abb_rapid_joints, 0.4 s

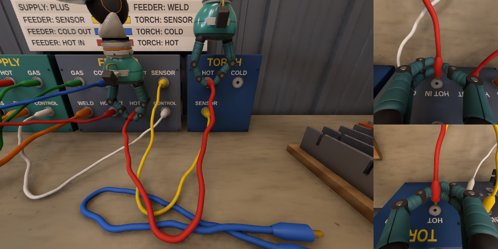R joints 113 39 -90 72 105 -81 -37, 566 -58 177, 10 0 -99, -4 100 0, 12, tips 0 -15 144, 12 15 146, -12 14 146. L joints 107 50 -100 84 99 -65 -37, 569 149 87, 16 0 -99, 3 100 0, 12, tips 0 20 144, 12 -10 146, -12 -9 146. Torso joints 473. Base. Head 0 23. Camera 201 0 211, 92 0 -39, 0 -100 0
T_ROB_R: MoveAbsJ [113.2,38.6,-90.4,71.8,105.2,-80.6,-37.3], vmax, fine, tool0;
T_ROB_R: g_MoveTo 12.0;
T_ROB_R: Set_thumb [0.0,-14.8,144.2];
T_ROB_R: Set_index [11.5,14.7,146.1];
T_ROB_R: Set_middle [-11.5,13.9,145.9];
T_ROB_L: MoveAbsJ [107.0,49.8,-99.9,84.1,98.7,-65.2,-36.8], vmax, fine, tool0;
T_ROB_L: g_MoveTo 11.6;
T_ROB_L: Set_thumb [0.0,19.5,144.5];
T_ROB_L: Set_index [11.5,-9.6,146.3];
T_ROB_L: Set_middle [-11.5,-8.8,146.0];
Set_torso [473.3];
Set_base [0.0,0.0,0.0];
Set_head [0.1,22.8];

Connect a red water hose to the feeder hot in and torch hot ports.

T_ROB_R: MoveAbsJ [112.8,38.2,-90.4,71.1,105.0,-80.4,-37.7], vmax, fine, tool0;
T_ROB_R: g_MoveTo 0.1;
T_ROB_R: Set_thumb [0.0,5.7,133.8];
T_ROB_R: Set_index [11.5,-4.3,137.1];
T_ROB_R: Set_middle [-11.5,-1.1,139.9];
T_ROB_L: MoveAbsJ [106.6,49.2,-99.8,83.2,98.6,-65.0,-37.2], vmax, fine, tool0;
T_ROB_L: g_MoveTo 0.0;
T_ROB_L: Set_thumb [0.0,-3.5,134.5];
T_ROB_L: Set_index [11.5,9.4,136.3];
T_ROB_L: Set_middle [-11.5,7.2,138.0];
Set_base [-0.1,0.1,0.0];
